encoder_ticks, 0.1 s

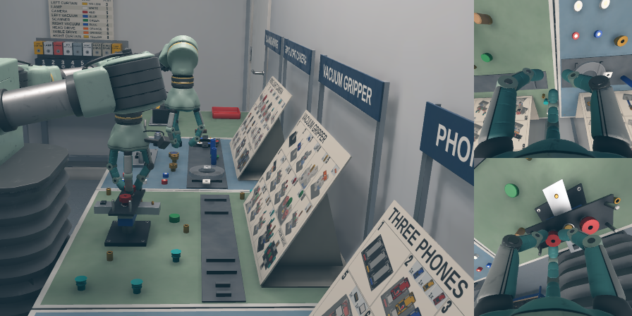R joints 104 4 -96 111 -108 96 43, 356 66 109, 0 0 -100, -84 -55 0, 19, tips 0 -17 146, 16 9 146, -15 9 146. L joints 89 57 -72 105 -137 135 115, 467 325 149, 0 0 -100, -44 90 0, 35, tips 0 25 147, 23 -13 146, -22 -13 146. Torso joints 330. Base. Camera 504 -1087 523, 8 96 -28, 100 -7 4
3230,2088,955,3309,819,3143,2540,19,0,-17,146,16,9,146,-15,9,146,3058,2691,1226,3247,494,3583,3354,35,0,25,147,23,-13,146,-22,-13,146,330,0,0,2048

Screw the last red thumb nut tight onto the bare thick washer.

3204,2090,982,3308,785,3186,2799,4,0,3,135,-10,-4,129,9,-8,129,3058,2692,1226,3247,494,3582,3355,36,0,26,147,23,-13,147,-23,-13,147,330,0,0,2048
